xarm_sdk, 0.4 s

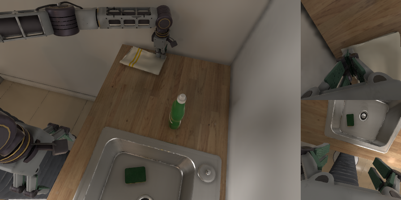R 507 32 1174, 0 0 -100, 0 -100 0, 112. L 648 685 931, 1 4 -100, -15 -99 -5, 0. Camera 754 14 1625, -11 48 -87, 97 25 2
right.set_servo_cartesian([506.9, 31.7, 1173.9, 179.9, 0.1, -0.1])
right.set_gripper_position(849)
left.set_servo_cartesian([647.6, 685.1, 930.6, -177.4, -0.4, -8.4])
left.set_gripper_position(0)

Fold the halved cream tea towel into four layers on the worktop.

right.set_servo_cartesian([507.1, 32.3, 1173.6, 179.9, 0.1, -0.1])
right.set_gripper_position(850)
left.set_servo_cartesian([646.9, 684.2, 949.9, -177.4, -0.4, -8.4])
